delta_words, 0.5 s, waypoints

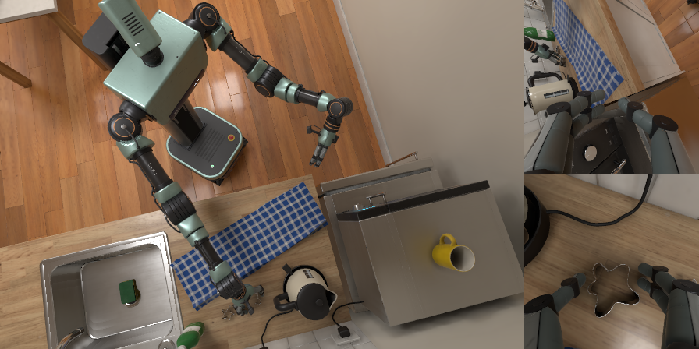R -34 1204 -313, 32 84 -45, -78 -4 -63, 73, tips 0 -46 146, 12 45 146, -12 45 146. L 215 1109 244, -28 68 -68, 26 74 62, 18, tips 0 18 146, 12 -17 147, -12 -17 147. Camera 1225, 0 99 17, 100 0 0

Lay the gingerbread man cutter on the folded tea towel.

R left 1 open 1t500500500i500500501m500501501 L right 0 close 1t500500500i500499500m500499500
